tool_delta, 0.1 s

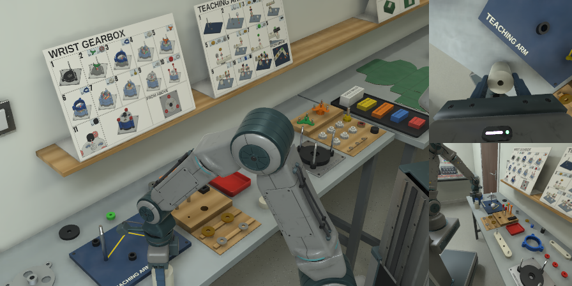R -134 931 854, 0 100 0, 0 0 100, 52. Base. Camera 989, 0 54 84, 100 0 0

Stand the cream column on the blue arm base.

R515509472500500500490 B500500500
